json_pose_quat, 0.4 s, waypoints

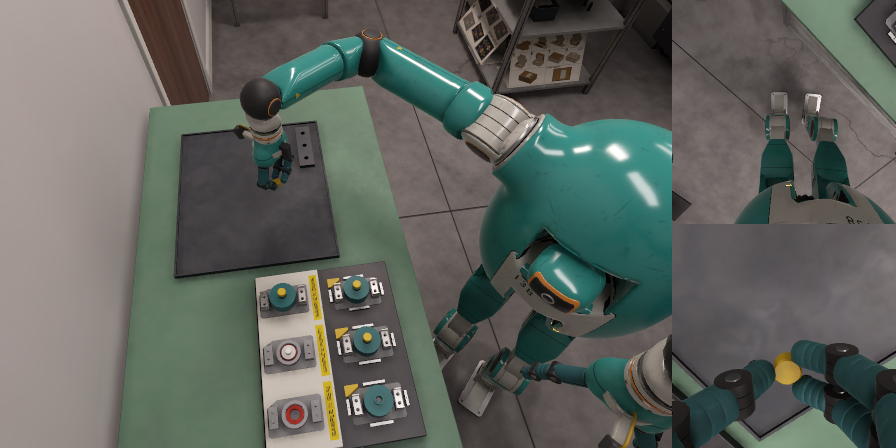R 272 -583 145, -1 0 -100, -97 -24 1, 9, tips 0 -14 145, 12 12 146, -12 12 146. L 363 85 307, 0 0 -100, 0 -100 0, 126, tips 0 75 145, 12 -74 147, -12 -74 147. Base. Camera 646 -100 916, -41 -34 -85, -64 76 1
{"right": {"position": [0.272, -0.583, 0.145], "rotation": [0.005, 0.788, -0.616, -0.004], "gripper": 0.009, "thumb": [0.000, -0.014, 0.145], "index": [0.012, 0.012, 0.146], "middle": [-0.012, 0.012, 0.146]}, "left": {"position": [0.363, 0.085, 0.307], "rotation": [0.001, -1.000, 0.000, 0.000], "gripper": 0.126, "thumb": [0.000, 0.075, 0.145], "index": [0.012, -0.074, 0.147], "middle": [-0.012, -0.074, 0.147]}, "base": [0.000, 0.000, 0.000]}

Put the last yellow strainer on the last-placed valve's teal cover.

{"right": {"position": [0.388, -0.479, 0.145], "rotation": [0.001, 0.778, -0.628, -0.003], "gripper": 0.005, "thumb": [0.000, -0.012, 0.144], "index": [0.012, 0.011, 0.146], "middle": [-0.012, 0.011, 0.146]}}
